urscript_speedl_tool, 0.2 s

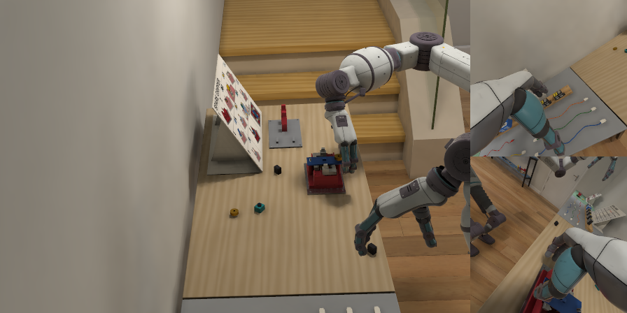R 277 1166 1730, 0 100 1, 7 1 -100, 74, tips 25 4 153, 34 98 155, 9 98 155. L 278 907 1033, 0 100 0, 100 0 -2, 119, tips 21 14 152, 30 -130 154, 6 -130 154. Base. Camera 1257, -4 54 84, 100 7 0

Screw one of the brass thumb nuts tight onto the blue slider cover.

speedl(in_tool([-0.054, 0.023, 0.002, 0.00, 0.00, 0.00]), a=5) # right
rq_move(121) # right
set_thumb([-0.001, 0.024, -0.006]) # right
set_index([0.000, 0.000, 0.000]) # right
set_middle([0.000, 0.000, 0.000]) # right
speedl(in_tool([0.000, 0.000, 0.000, 0.00, 0.00, 0.00]), a=5) # left
rq_move(0) # left
set_thumb([0.000, 0.000, 0.000]) # left
set_index([0.000, 0.000, 0.000]) # left
set_middle([0.000, 0.000, 0.000]) # left
set_base([0.000, -0.001, 0.00])
